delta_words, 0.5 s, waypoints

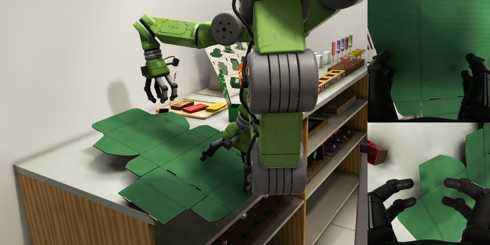R -94 368 1358, 14 98 -11, 53 -16 -83, 46, tips 18 -31 130, 18 31 131, -18 31 131, -18 -31 131. L 90 484 1039, -33 91 24, -73 -41 55, 126, tips 18 74 146, 18 -75 146, -18 -75 146, -18 74 147. Base. Camera 1297, -2 31 95, 100 7 0

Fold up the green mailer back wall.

R right 3 down 35 open 1t500499500i500500500m500500500r500500500 L right 0 tipaway 0t500499501i500501501m500501501 B501500500
